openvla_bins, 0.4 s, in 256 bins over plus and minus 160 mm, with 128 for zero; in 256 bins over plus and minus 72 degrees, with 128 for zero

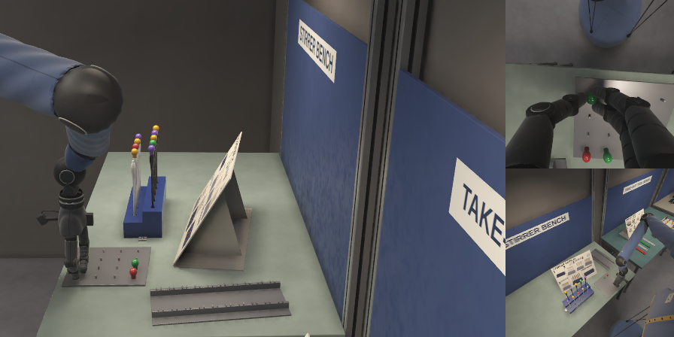R -452 255 1675, -3 94 34, -9 -34 94, 8, tips 0 -16 177, 15 13 178, -15 15 178. Base. Camera 866, 3 -94 -34

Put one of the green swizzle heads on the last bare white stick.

132 86 121 128 128 128 0 128 128 128 128 128 128 128 128 128 128 128 128
